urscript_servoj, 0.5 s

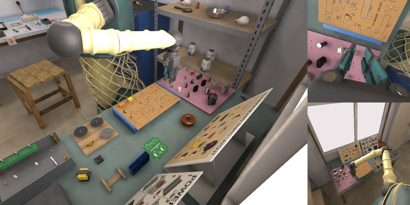R joints 115 75 55 129 89 78 -5, 544 -366 79, 0 0 -100, -84 54 0, 27. Torso joints 583. Base. Camera 644 -1177 629, -18 71 -68, 97 24 0
servoj([2.0134, 1.3023, 0.9646, 2.2505, 1.5502, 1.3646, -0.0836])
rq_move(194)
set_torso([0.583])
set_base([0.000, 0.000, 0.0000])

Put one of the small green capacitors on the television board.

servoj([1.9658, 1.2742, 0.9347, 2.2338, 1.5043, 1.2949, -0.0667])
rq_move(192)
set_base([0.000, 0.000, 0.0001])
